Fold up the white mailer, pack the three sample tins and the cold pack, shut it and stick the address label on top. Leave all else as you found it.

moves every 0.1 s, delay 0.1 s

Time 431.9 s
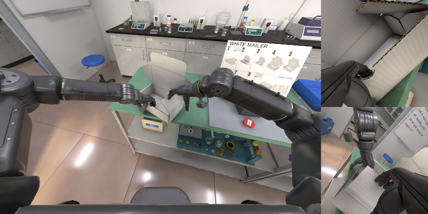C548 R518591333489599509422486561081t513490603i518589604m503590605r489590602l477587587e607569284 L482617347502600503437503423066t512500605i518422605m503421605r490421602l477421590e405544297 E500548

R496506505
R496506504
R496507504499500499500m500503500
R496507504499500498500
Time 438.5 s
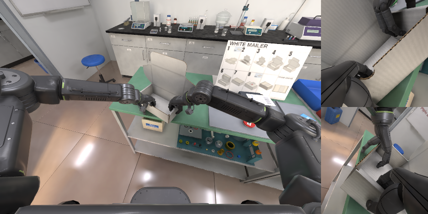C548 R517611336501600500421501561012t513530602i518554604m504555605r490555602l477556592e601576287 L482617347502600503437504422065t512500605i518422605m503422605r490421602l477421590e406544296 E500548

Rt503525488r500498500l500497500 L499512499
Rt504525488i500488496m500492497r500498500 Lm500491502
Rt504525488m500494498r500498500l500498500
Rr500498500
Rr500498500
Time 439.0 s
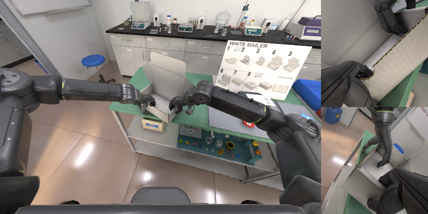C548 R518611336501600500421501562004t512533602i517550604m503550604r490551601l477551592e601576287 L482617347502600503437504422065t512500605i518422605m503422605r490421602l477421590e405544297 E500548

Lm500491502
Rr500498499
hold
Lm500490501
Rt504525487
R499501502t504522488i500492497m500495498r500499500
R499502502t503521490i500493498
R500503501t503520490i500494498
R500505501t503519491m501496499 L500511499
R499506501l500498499 Lm501490502
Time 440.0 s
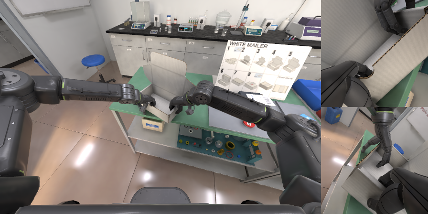C548 R518611336501600500421501561004t513534602i517550604m503551604r490551601l477551592e601576287 L482617347502600503437503422066t512500605i518422605m503421605r490421602l477421590e406545297 E500548

R499507501i500494498 Li500499500
R499508502t503518492
R499509502
R499511502
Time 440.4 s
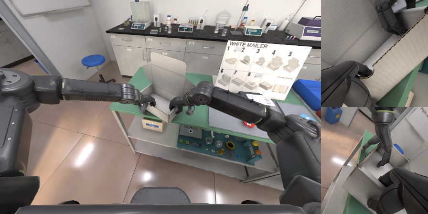C548 R518611336500600500421500561004t513534602i518550604m504551604r490551601l477551591e601576287 L482617347502600503437503422066t512500605i518421605m503421605r490421602l477421590e406545297 E500548

R499512501t503517492i500495498l501500500 Lm501491502
R499512501t503516493i499493497l500499500 L500512500
R499512502 Lm501492502
hold
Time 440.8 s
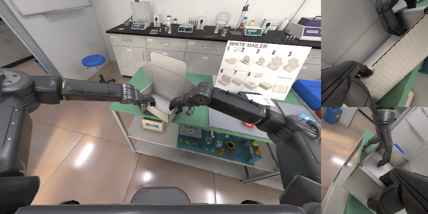C548 R518612336500600501421500561004t512533602i517550603m504550604r490551601l477551591e601577287 L482617347502600503437504422067t512500605i518421605m503420605r490421602l477421590e406545297 E500548

hold
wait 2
R500507501t504525487i500489496m500493497r500498499 L500503501t500507500i500494500m501485501r500493500l500494497
R501505501t505527486i500488496r500497499l501498500 L501493501m501484500
R501502501t505527485 L501477502m501483500r500495500
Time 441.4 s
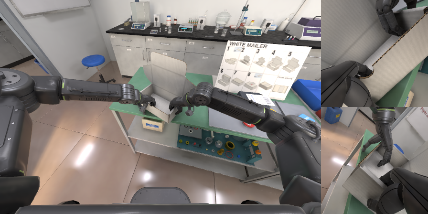C548 R518612336500600500421500561004t512533602i517549603m504550604r489551601l477551591e601577287 L482617347501600503437503422074t512504605i518417606m504418606r490417602l477419590e406544297 E500548

R502501500 L501460502m500492498
Ri500487495m500492497l500499500 L498447499m499506500e496469490
R502501498i500486494 L493444497t500499500i500501500m499508500r500501500l499498499
L484449496500499498500m499509500
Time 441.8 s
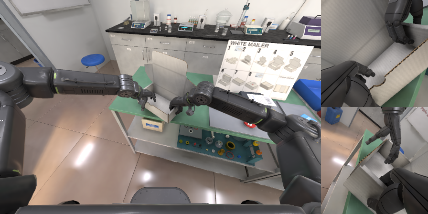C548 R518611335500600500421500561004t513534602i517550604m504551605r489551601l477550592e602576285 L482604346500600500437500422081t512507604i518415605m504408606r489414602l477418589e405535292 E500548

L475457496500496496500t500497500i500502500r500503500l499500500
L469470496500492491500i500502500m500504500
L466481498499489488500t500498500i500502500m500505500r500503500
R504501502500498500500 L467489499499487485500t500495501i500502500m500501500e469509473
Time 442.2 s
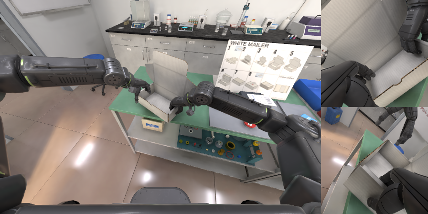C548 R518611335500600500421500561004t513534602i517551604m503551605r489551601l477550592e602576285 L474590345506600501441504419074t512503605i518418606m503415605r490417602l477419589e395533284 E500548

R508501505500495500500 L468493500499486484500t501485501i500507501m500503500r500502500l500499500
R515501510500492500500t503525486m501491496 L471495499500485483500t500499500i500501500m500501500
R521501514500489500500 L472496499500485483500t500492500i500504500m500504500r500502500l500501500
R524500516500487500500 L473497500500485483500t500506499i500499499m500502500r500501500
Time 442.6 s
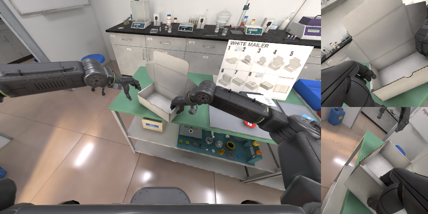C548 R521612337500600500417500556004t513534602i517551604m504550605r489550601l477550592e603575284 L464588346525597503457513411063t513496605i518422606m503418605r490419602l477419589e385537275 E500548

R526500516500486500500e505493498 L472498500499485483500t500498500i500501500r500502500l500501501
R526500516500485500500 L472498499499485483500t500505499i500499500m500502500r500501500
R526499516500485500500 L472497499500486483500t500502500i500501500r500502500l500501501
R525499516501485500500 L471497499500486483500t500497500i500503500m500501500
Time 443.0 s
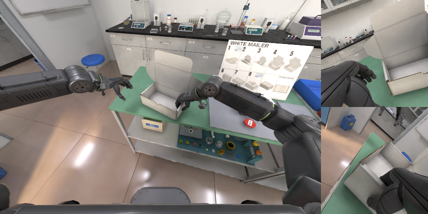C548 R529611342500600499409500542004t514535602i517551604m504550605r489550601l477549592e605573283 L455587346543590508476520405063t513497605i518422606m503421605r490421602l477420590e378543265 E500548

R525500515501485500500 L469497500500486484500t500499500i500500499m500502500r500502500l500499500
R525499514500485500500 L468497500500486483500t500495500i500502500l500502501
R525499513500485500500 L467496500500486483500t500485499i500507500m500506499r500502500
R525499513500486500500 L467495502500486483500t500500499i500502500m500501500
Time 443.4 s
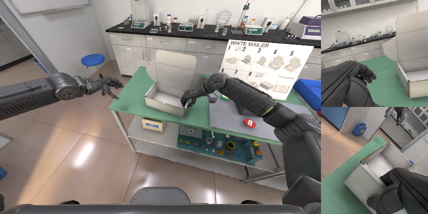C548 R537611348500600500403500526004t514535602i517551604m504550605r489550601l477549592e603573284 L446585346557580516496522403058t513494605i518425605m503423605r490423602l477421590e374548256 E500548

R524500513500486500500e493494509 L466495504500486483500m500501500
R524500513500485500500t501524487i500484493e492489511 L467495507500486483500t500509500i500497500r500501500l500501500e495506483
R522500513500485500500e491486512 L467495509500486483500t500504500i500499500m500501500r500501500
R521500512501485500500 L468494511500486483500l500501500
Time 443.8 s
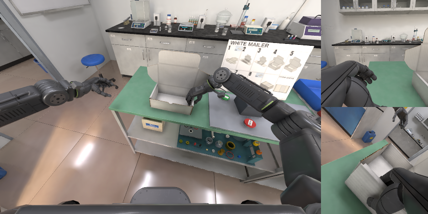C548 R545611352499600499400499509004t514535602i518551604m504550605r489549601l477549592e601570287 L435583348569568526516521404057t513495604i518426605m503425605r490424602l477423591e372551249 E500548

R520501512501486499500e487487514 L468494513500485483500t500499500r500501500
R518501511500485499500e484485516 L468494515500485483500m500501500r500501500l500502501
R517502511500485499500e482476518 L468495517500485483500r500502500l500501501
R515503511500485500500e479469520 L469495518499485483500t500499500i500501500m500501500
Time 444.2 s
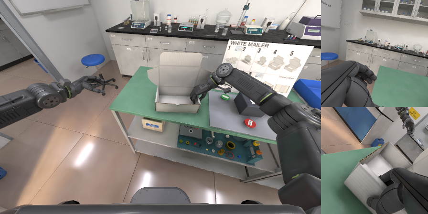C548 R552611357499600499400499491004t514534602i519551604m505550605r489550601l477549592e597565292 L424581354575553538536515408057t513495604i518426605m503426605r490425602l477424591e371552247 E500548

R514503511500486500500e474462521 L470495519499485484500l500501500
R513504509500488500500e472463520 L470495520499485484500t500494500i500503500m500502500
R513502508501491499500e473468517 L470496520500485484500t500499500i500501500r500501500
R511501506 L474496518500487486500i500501500m500501500l499499500
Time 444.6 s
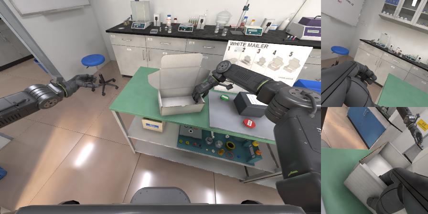C548 R555612360498600499403498477003t514535602i520551604m505550604r489550601l477549592e591556297 L416580360577541549551507414054t513494604i518427605m503427605r490427602l478427592e371554248 E500548

R508501504 L481496515500490489500l499499500
L489495509500494493500
Ll500498499
hold
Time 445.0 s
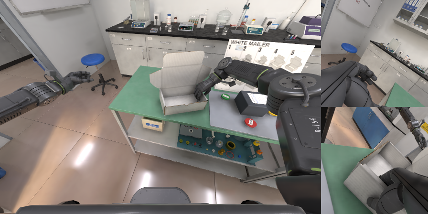C548 R558610361499600500404499473003t514535602i520551604m505550604r489550601l477549592e587550299 L408577365575530558562499421053t513493604i518428605m503428605r490428602l477427592e372555249 E500548

Ll500499499
Ri497483493r501498500 Ll500499500
Ll499497499
Ll499499499
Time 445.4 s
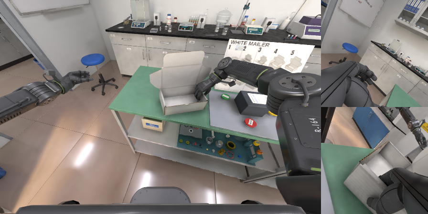C548 R558610361499600500404499473003t514534602i519551604m505550604r490550601l477549592e587549299 L407577366575529559562498422053t513493604i518428605m503428605r490428602l478429593e372555249 E500548

Ll499499499
L503500499l500499500
Ll500499500
hold
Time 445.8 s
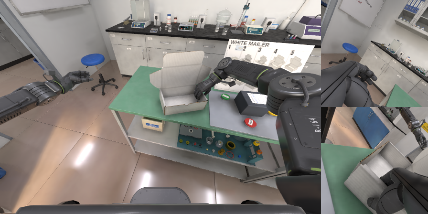C548 R558610361499600500404499473003t513534602i516551604m504550604r490550602l477549592e587549299 L408577366575529559562498422053t513494604i518428605m503428605r490428602l478429593e372555249 E500548

Ll499498499
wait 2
Rt500513495i500492497m500496498r500499500 Ll500499500
Rt500501500i500499500m500499500r500499500
Rt500499500i500501500m500501500r500501500l500501500
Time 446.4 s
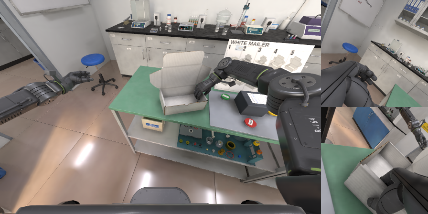C548 R558610361499600500404499473004t513534602i516551604m504550604r490550602l477549592e587549299 L408577366575529559562498422053t513494604i518428605m503428605r490428602l478430593e372555249 E500548

Rt500499500i500502500m500502500r500502500l500502500 Ll499498499
Rt500499500i500502500m500502500r500503500l500503500
Rt500498500i500502500m500503500r500503500l500504500
Rt500487500i500509500m500508500r500509500l500509500 Ll500499500
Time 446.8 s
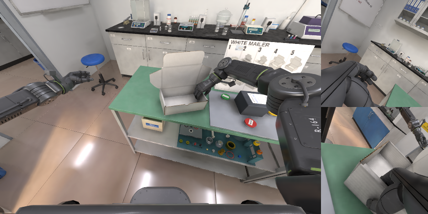C548 R558611361500600500404500473009t513532603i516554604m504553605r490552602l477552592e587550299 L408577365575529559562498422053t513494604i518428605m503428605r490428602l478429593e372555249 E500548

Rt500482501i501513501m500512500r500510500l498515500 Ll500499500
Rm499510501r500511500l500511500 L501499499
Ri501505500l500508500 Ll500498499
Rt500497501i501500500m499502500l501503500
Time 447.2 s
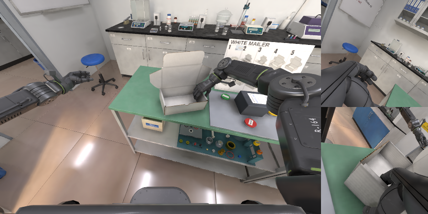C548 R558611361500600500404500473037t513515604i517566605m504564605r490564602l476565592e587550299 L408577365575529559562498422053t513494604i518428605m503428605r490428602l478429593e372555249 E500548

Ri500499500
R500498498t500499501i500500501m500501500r500501500l500501500 Ll499499500
R500496498t500499500i500501500e496496503 Ll499499500
R500493498t500498500i500502500m500502500r500502500l500502500
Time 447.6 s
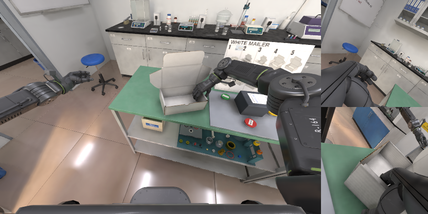C548 R558610361500600500404500473041t513513605i518566606m503566605r490566602l477568592e587549299 L408577365575529559562498422053t513494604i518428605m503428605r490428602l478429593e372555249 E500548

R500489499e495490502 Ll500498499
R500486499t500499500i500500499m500501500r499500500l500501500 Ll500498499
R501485499i500499500e493485502
R501479497i500501500r500501500e494479500 Ll500499500
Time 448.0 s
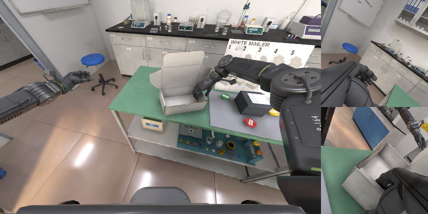C548 R557607361500600500404500473043t513512605i518567605m503567605r489567602l477569592e586545299 L408577365575529559562498422053t513494604i518428605m503428605r490428602l478430593e372555249 E500548

R501468495
R502458491501501500500t500498500i500502500m500502500r500502500l500502500e505468491
R504453486500502500500 Ll499498499
R507456482500506500500t500496500i500503500m500503500r500503500l500503500 Ll499498499
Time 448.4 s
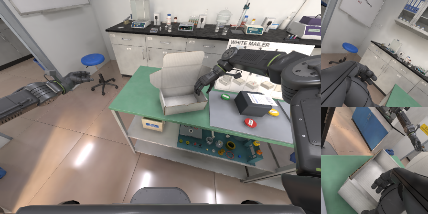C548 R558597360500600500404500473045t513511605i518568605m503568605r489569602l476571592e587538298 L408577365575529559562498422053t513494604i518428605m503428605r490428602l478429593e372555249 E500548

R510465480499512500500t500497500
R513474480499517500500t500497500i500503500m500503500r500504500l501502500e532484471 Ll500499500
R514482481499520500500t500498500i500502500l501502500
R514486482500521500500t500497500i500503500m500503500r500503500l500502500e534496469
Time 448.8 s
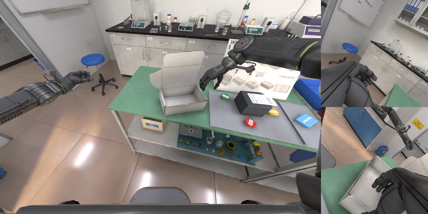C548 R561585353500600500400500490052t513507605i518572605m503572605r489573602l477574592e598527287 L408577366575529559562498422053t513494604i518428605m503428605r490428602l478429593e372556249 E500548

R514488482500522500500e532500468 Ll499498499
R514489482500522500500t500497500i500503500m500503500r500502500l500502499 Ll499498499
R514489482500522500500e528505468
R515489481500521500500t500497500i500503500m500503500r500503500l500503499 Ll500499500
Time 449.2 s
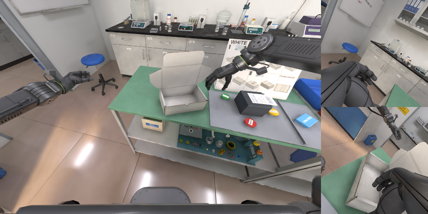C548 R566581347501600500401501516058t513504605i518575605m503575605r489575602l477576591e608527276 L408577366575529559562498422053t513494604i518428605m503428605r490428602l478430593e372555249 E500548

R516490480500521500500l500502500e527511467
R519491479500521500500t500497500i500503500m500503500r500503500l500502499
R522493479500521501500l500501499e525517466 Ll499498499
R524493479500521501500t500497500i500503500m500503500r500503500l500504499e523520465 Ll499498499
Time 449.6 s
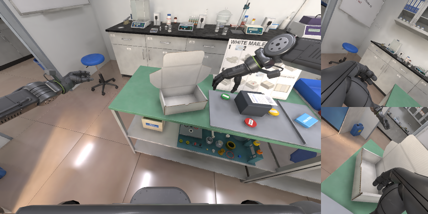C548 R572578341501600500408501539064t513501605i518578605m503578605r489578602l477577591e617530264 L408577366575529559562498422053t513494604i518428605m503428605r490428602l478429593e372555249 E500548

R526494478500521500500
R528494478500521500500t500497500i500503500m500503500r500503500l499505498e519526466 Ll500499500
R528494478500521500500
R529495478500522500500t500497500i500502500m500503500r500503500l500502499
